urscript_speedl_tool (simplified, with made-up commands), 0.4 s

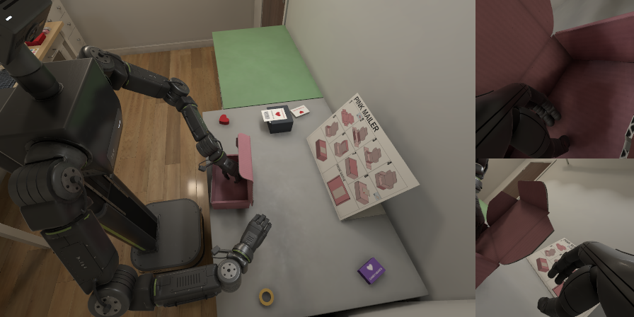R 50 750 238, 35 76 55, 41 -65 64, 27, tips 13 20 105, 18 60 106, 3 59 105, -11 60 102, -23 62 92. L -48 853 466, 1 100 -1, -92 1 39, 22, tips 13 -23 103, 17 -59 104, 4 -58 104, -11 -62 102, -24 -64 92. Base. Camera 867, -2 83 56, 100 3 0

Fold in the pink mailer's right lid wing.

right: speedl(in_tool([0.028, 0.040, 0.024, -0.01, -0.02, 0.01]), a=5)
right: rq_move(169)
right: set_thumb([0.000, 0.000, 0.000])
right: set_index([0.000, 0.000, 0.000])
right: set_middle([0.000, 0.000, 0.000])
right: set_ring([0.000, 0.000, 0.000])
right: set_little([0.000, 0.000, 0.000])
left: speedl(in_tool([0.000, 0.000, 0.000, 0.00, 0.00, 0.00]), a=5)
left: rq_move(160)
left: set_thumb([0.000, 0.002, 0.000])
left: set_index([0.000, 0.000, 0.000])
left: set_middle([0.000, 0.000, 0.000])
left: set_ring([0.000, 0.000, 0.000])
left: set_little([0.000, 0.000, 0.000])
set_base([0.000, 0.000, 0.000])
